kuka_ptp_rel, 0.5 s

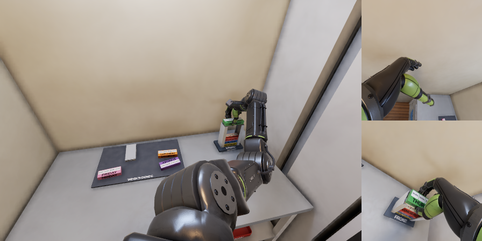R joints -45 42 113 65 49 -77 -24, -94 -826 987, 4 -8 -100, 36 -93 9, 34, tips 14 21 124, 24 69 125, 6 70 125, -10 43 56, -22 42 51. L joints 136 22 -61 77 81 -103 116, 432 44 1546, 43 -68 -59, -80 -59 10, 96, tips 15 12 123, 21 -106 124, 4 -106 125, -13 -107 122, -28 -104 102. Torso joints 460. Base. Head -79 33. Camera 36 -91 1448, 16 -82 -55, -98 -19 0

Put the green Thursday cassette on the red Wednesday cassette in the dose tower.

R: PTP_REL {A1 0.93, A2 -0.49, A3 -0.97, A4 -0.50, A5 -0.14, A6 1.06, A7 -0.51}
R: GRIP(19.2)
